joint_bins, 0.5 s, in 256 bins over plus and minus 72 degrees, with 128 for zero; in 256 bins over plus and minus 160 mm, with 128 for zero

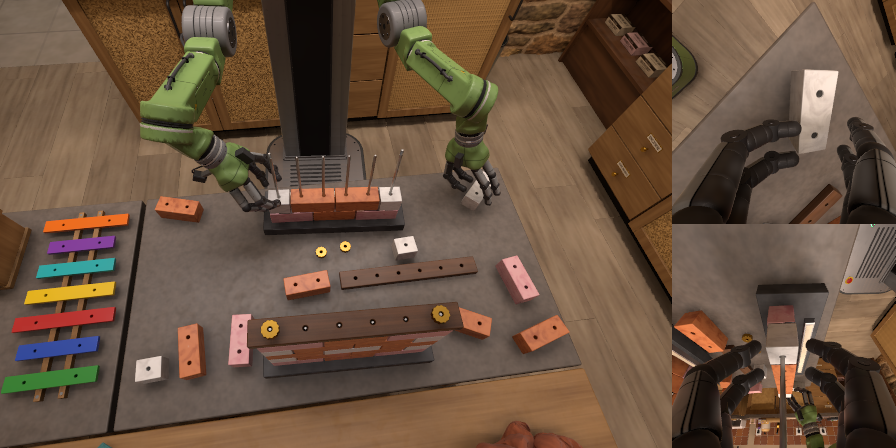R joints 4 5 50 49 82 -132 -127, 559 -97 131, 0 54 -84, -100 0 0, 48, tips 18 -32 146, 18 32 147, -18 32 146, -18 -32 146. L joints 19 -16 52 65 25 -105 -118, 495 379 39, 18 21 -96, 63 73 28, 53, tips 19 78 145, 18 9 132, -18 9 132, -18 73 147. Torso joints 728. Base. Camera 995 10 782, -48 5 -88, 5 100 2

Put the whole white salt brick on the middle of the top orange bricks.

128 128 128 128 128 128 128 99 128 128 128 128 128 128 128 128 128 128 128 128 128 131 122 124 125 136 125 102 128 125 129 128 128 128 128 128 128 128 129 128 128 128 128 128
